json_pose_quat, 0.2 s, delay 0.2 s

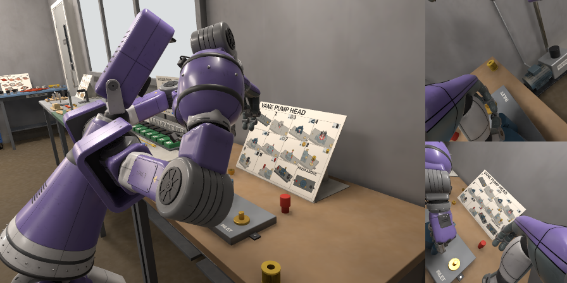R 332 -300 322, 0 0 -100, 91 42 0, 52, tips 15 13 124, 23 80 125, 6 81 125, -10 40 66. L 324 -144 97, 0 -3 -100, -1 100 -3, 3, tips 17 -33 107, 19 -57 107, 6 -44 65, -10 -42 58. Base. Camera -54 -909 517, 43 85 -30, 88 -47 -7
{"right": {"position": [0.332, -0.300, 0.322], "rotation": [0.002, 0.537, 0.844, 0.001], "gripper": 0.052, "thumb": [0.015, 0.013, 0.124], "index": [0.023, 0.080, 0.125], "middle": [0.006, 0.081, 0.125], "ring": [-0.010, 0.040, 0.066]}, "left": {"position": [0.324, -0.144, 0.097], "rotation": [0.002, 0.003, -1.000, 0.013], "gripper": 0.003, "thumb": [0.017, -0.033, 0.107], "index": [0.019, -0.057, 0.107], "middle": [0.006, -0.044, 0.065], "ring": [-0.010, -0.042, 0.058]}, "base": [0.000, 0.000, 0.000]}

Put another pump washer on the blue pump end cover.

{"right": {"gripper": 0.053, "thumb": [0.015, 0.012, 0.124], "ring": [-0.010, 0.041, 0.065]}, "left": {"position": [0.324, -0.144, 0.102], "gripper": 0.000, "thumb": [0.017, -0.036, 0.105], "index": [0.019, -0.054, 0.105]}}
